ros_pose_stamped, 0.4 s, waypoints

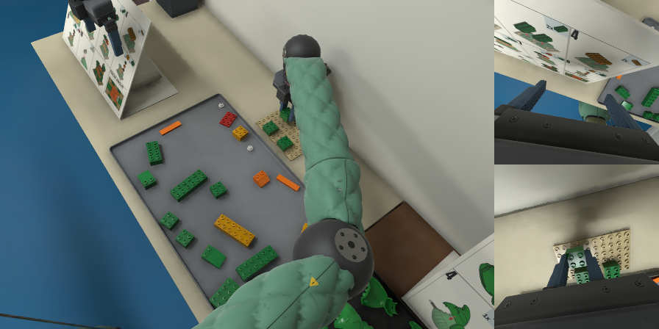R 959 77 826, 0 0 -100, -14 -99 0, 30. L 671 466 996, 0 0 -100, 0 -100 0, 110. Camera 383 -284 1594, 41 35 -84, 71 -70 5
right_pose: {position: {x: 0.9590, y: 0.0768, z: 0.8256}, orientation: {x: -0.997, y: 0.072, z: 0.000, w: 0.001}}
right_gripper: {position: 0.0303}
left_pose: {position: {x: 0.6708, y: 0.4657, z: 0.9962}, orientation: {x: 1.000, y: 0.000, z: -0.001, w: 0.001}}
left_gripper: {position: 0.1100}

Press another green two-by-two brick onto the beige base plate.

right_pose: {position: {x: 0.9618, y: 0.0755, z: 0.8153}, orientation: {x: -0.998, y: 0.070, z: -0.001, w: 0.000}}
right_gripper: {position: 0.0209}
left_pose: {position: {x: 0.6706, y: 0.4657, z: 0.9964}, orientation: {x: 1.000, y: 0.000, z: -0.001, w: 0.001}}
